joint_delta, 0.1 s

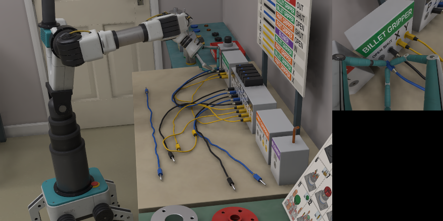R joints 103 8 -108 69 -127 92 71, 767 -96 34, 53 -55 -64, -79 -7 -60, 12, tips 0 -10 167, 13 7 165, -11 6 165. Torso joints 251. Base. Camera -250 -1905 877, 33 83 -45, 91 -40 -6

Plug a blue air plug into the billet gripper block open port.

R500500497502488493508488t500501500i484495491m515497492 B500500500
